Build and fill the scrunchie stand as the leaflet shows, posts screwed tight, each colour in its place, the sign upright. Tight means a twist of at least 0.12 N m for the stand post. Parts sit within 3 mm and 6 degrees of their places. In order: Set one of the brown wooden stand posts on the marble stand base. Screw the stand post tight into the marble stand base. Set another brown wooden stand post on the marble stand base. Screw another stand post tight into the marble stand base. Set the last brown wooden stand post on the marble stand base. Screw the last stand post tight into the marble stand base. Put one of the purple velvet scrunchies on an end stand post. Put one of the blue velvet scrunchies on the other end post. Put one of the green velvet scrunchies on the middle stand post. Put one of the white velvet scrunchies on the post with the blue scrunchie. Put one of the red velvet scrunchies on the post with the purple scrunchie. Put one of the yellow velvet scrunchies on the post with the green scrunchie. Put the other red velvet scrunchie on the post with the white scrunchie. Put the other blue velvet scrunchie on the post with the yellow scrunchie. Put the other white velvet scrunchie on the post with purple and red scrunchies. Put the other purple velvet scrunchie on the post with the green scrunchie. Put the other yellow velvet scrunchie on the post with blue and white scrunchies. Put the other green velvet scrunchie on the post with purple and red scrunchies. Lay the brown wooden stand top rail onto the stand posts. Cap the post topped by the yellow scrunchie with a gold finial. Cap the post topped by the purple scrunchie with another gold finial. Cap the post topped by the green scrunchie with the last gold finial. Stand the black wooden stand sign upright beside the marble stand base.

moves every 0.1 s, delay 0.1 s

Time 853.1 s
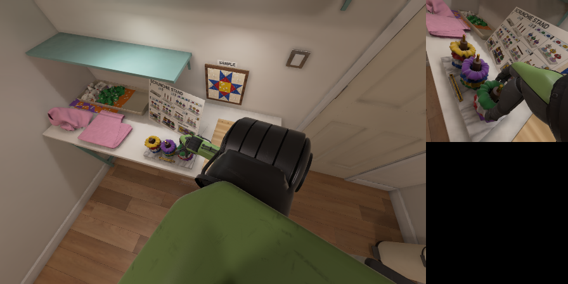C560 R457684343478597492465500594081t514499625i524594626m506595626r490543556e541628289 E442560

Rt501508501i499496500m500496500
Rt500503500i500499500m500499500
Rt500499500i500501500m500501500
Rt500498500i500502500m500502500
Rt500497500i500503500m500504500
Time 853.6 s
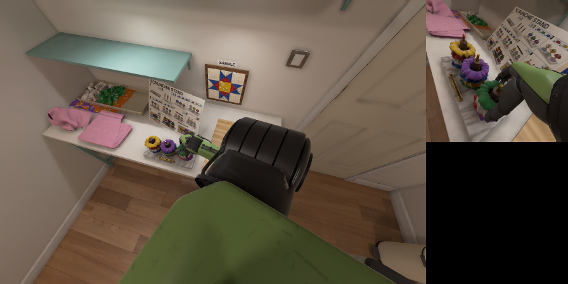C560 R457684343478597492465500594083t514497624i524595626m506596626r490543556e541628289 E442560

Rt500496500i500504500m500505500
Rt500493499i500506500m500509500r500498504
Rt501494499i500507499r500499505
Rt501496499i500505499r500499505
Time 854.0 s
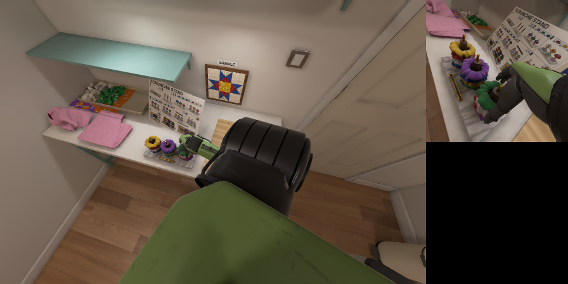C560 R457684343478597492465500594096t514491624i524602626m506603626r490542558e541628289 E442560

Rt501498499i500503499r500499505
Rr500499505
Rr500499504
hold
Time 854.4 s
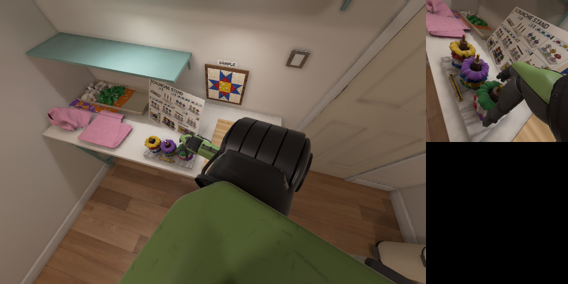C560 R457684343478597492465500594096t515489623i524605624m506606626r490541565e541628289 E442560

hold
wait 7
R500496500
R500491499
R500485499500501500500
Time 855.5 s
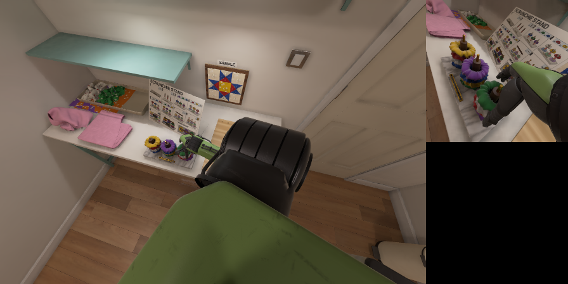C560 R457683343478597492465500594096t515488623i524605624m506606626r490541566e542628289 E442560

R500480500500502500500
R500474500500503500500
R500471500500504500500
R500473500500504500500
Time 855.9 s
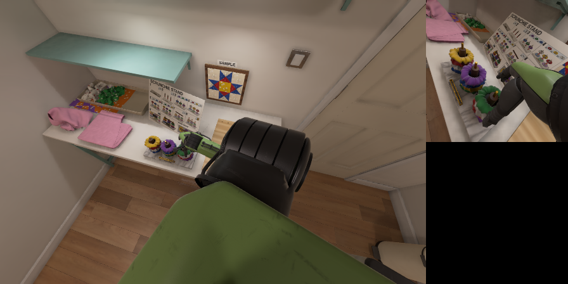C560 R457674343478597493469500595096t515488623i524605624m506606626r490541566e544627291 E442560

R499478499500503500500
R499484499500502500500
R500489499500502500500
hold
